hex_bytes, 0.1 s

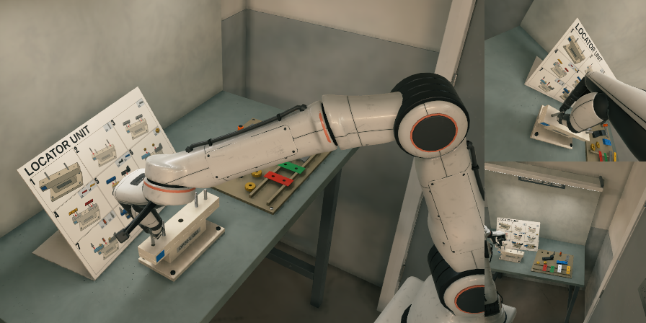R -198 756 807, 12 96 24, -72 -8 69, 0, tips 21 52 176, 23 75 179, 9 64 89, -15 60 80, -31 59 72. Camera 882, 0 58 81, 100 0 0

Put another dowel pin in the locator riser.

8067FF80D800800800FFA800800800800800800800800800800800800800800800
